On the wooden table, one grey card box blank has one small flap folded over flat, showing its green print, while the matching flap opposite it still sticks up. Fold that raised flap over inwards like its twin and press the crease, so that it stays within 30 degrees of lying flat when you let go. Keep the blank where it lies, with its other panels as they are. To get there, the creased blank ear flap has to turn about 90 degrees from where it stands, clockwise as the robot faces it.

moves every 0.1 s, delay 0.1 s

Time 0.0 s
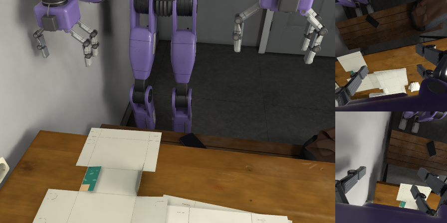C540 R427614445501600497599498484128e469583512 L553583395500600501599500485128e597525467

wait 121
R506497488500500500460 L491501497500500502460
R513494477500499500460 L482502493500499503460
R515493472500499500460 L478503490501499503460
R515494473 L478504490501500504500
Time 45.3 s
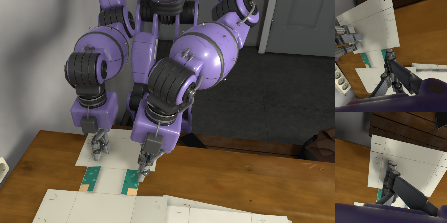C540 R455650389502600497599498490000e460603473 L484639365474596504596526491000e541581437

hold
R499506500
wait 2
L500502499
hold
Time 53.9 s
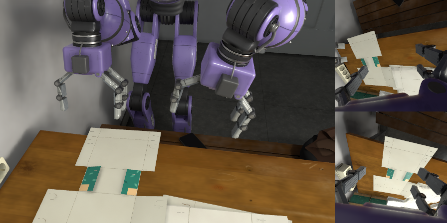C540 R451622395498594467599499490128e464611484 L518614377474596504596526491128e574579445

hold
hold
hold
hold
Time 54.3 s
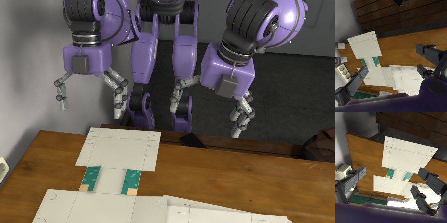C540 R451622395498594467599499490128e464611484 L518614377474596504596526491128e573579445

hold
hold
hold
hold
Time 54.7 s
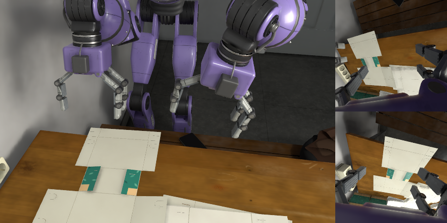C540 R451622395498594467599499490128e464611484 L518614377474596504596526491128e573579445

done
